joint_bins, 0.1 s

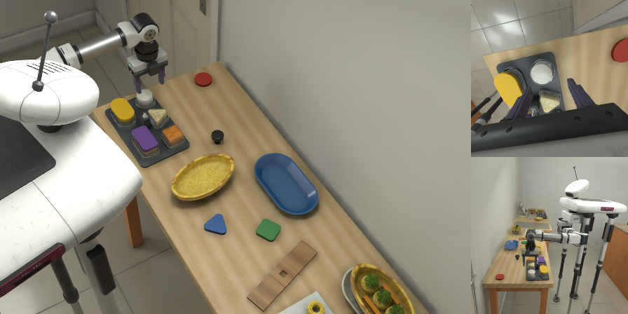R joints -91 99 85 102 80 93 88, 624 318 101, 0 0 -100, 98 -17 0, 69. Torso joints 598. Base. Camera -113 -763 1418, 45 42 -79, 73 -69 5

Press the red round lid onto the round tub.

140 128 130 115 129 128 130 160 128 128 128 128
